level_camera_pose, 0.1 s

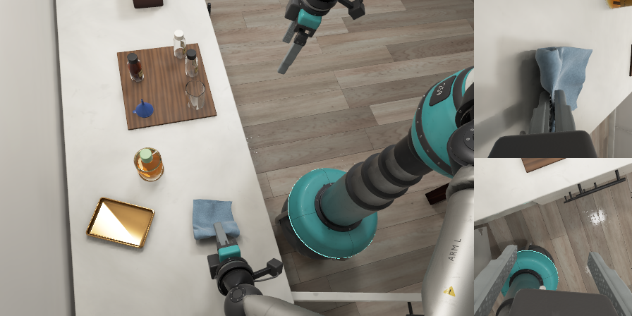R 170 552 507, -13 99 3, 18 0 98, 80. L 41 741 150, -16 71 69, -17 -71 69, 3. Camera 765, 10 91 40, 99 -11 0
R543638377487599503518500598080 L510685287484571569483429569003

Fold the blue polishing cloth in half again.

L510683288483571568483430569000
